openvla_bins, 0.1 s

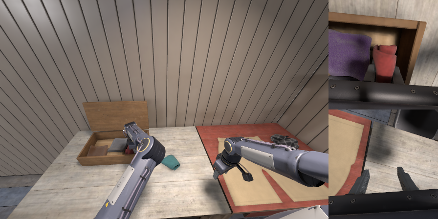R 289 330 563, 0 83 56, -91 23 -34, 59. L -213 302 821, 0 83 56, 6 56 -83, 23. Base. Camera 795, 0 -83 -56

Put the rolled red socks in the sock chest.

128 128 128 128 128 128 137 128 133 131 129 127 128 48 128 128 128
